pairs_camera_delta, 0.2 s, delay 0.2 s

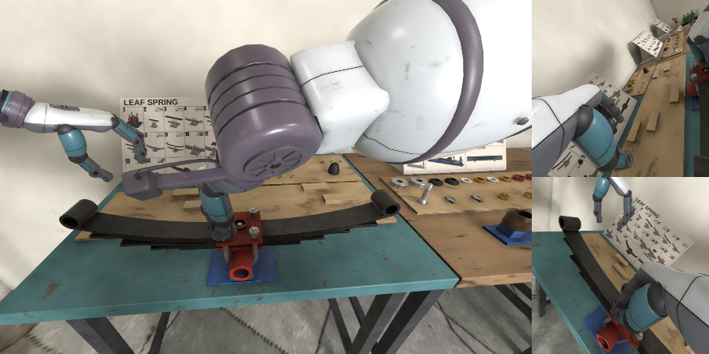R -77 94 366, 0 86 51, -45 -46 76, 0, tips 21 52 151, 32 55 151, 8 53 148. L -335 -29 479, 19 73 65, -69 57 -45, 57, tips 21 -19 153, 30 -97 155, 6 -96 155. Base. Head -4 31. Camera 392, 0 -86 -51

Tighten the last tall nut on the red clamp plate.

R: position x=-1 y=+2 z=+7 rotation rx=-0.1 ry=+0.3 rz=+0.2 thumb thumb_x=+3 thumb_y=+21 thumb_z=-9 index index_x=-2 index_y=-5 index_z=-2 middle middle_x=+0 middle_y=-2 middle_z=-1 | L: position x=+0 y=+0 z=+3 rotation rx=-0.1 ry=+0.0 rz=+0.0 grip=-1 thumb thumb_x=+0 thumb_y=+0 thumb_z=+0 index index_x=+0 index_y=+0 index_z=+0 middle middle_x=+0 middle_y=+0 middle_z=+0 | base forward=+0 left=+0 turn_left=+0.0
